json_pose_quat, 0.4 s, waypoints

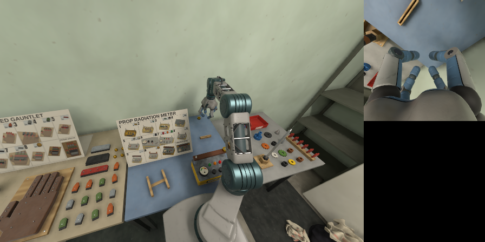R 659 -223 140, 10 -3 -99, 99 2 10, 39, tips 0 -29 157, 29 0 157, 0 29 157, -29 0 157. Base. Camera 21 142 724, 71 -19 -68, -25 -97 0
{"arm": {"position": [0.659, -0.223, 0.140], "rotation": [0.047, 0.699, 0.714, 0.024], "gripper": 0.039, "thumb": [0.000, -0.029, 0.157], "index": [0.029, 0.000, 0.157], "middle": [0.000, 0.029, 0.157], "ring": [-0.029, 0.000, 0.157]}, "base": [0.000, 0.000, 0.000]}

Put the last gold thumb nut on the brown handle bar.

{"arm": {"position": [0.735, -0.218, 0.087], "rotation": [0.067, 0.506, 0.860, 0.017], "gripper": 0.040, "index": [0.028, 0.000, 0.157], "middle": [0.000, 0.030, 0.157]}}
